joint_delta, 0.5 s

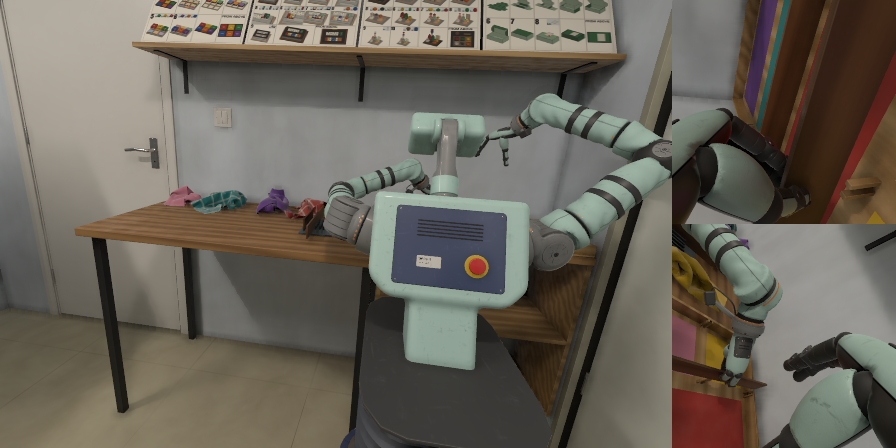R joints 32 132 36 107 152 -68 13, 484 -193 1104, 34 0 -94, 61 76 22, 81, tips 13 -10 103, 18 89 104, 3 90 105. L joints 108 39 -53 83 100 -74 -13, 669 -54 886, 50 -2 -87, 2 100 -2, 1, tips 13 -31 104, 17 -44 105, 4 -45 105. Torso joints 54. Base. Camera -661 153 1158, 96 12 -27, 14 -99 6

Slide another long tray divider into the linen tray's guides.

Rt500500500i500500500m500500500 L478505512515491524472499t502488496i500509497m500504498
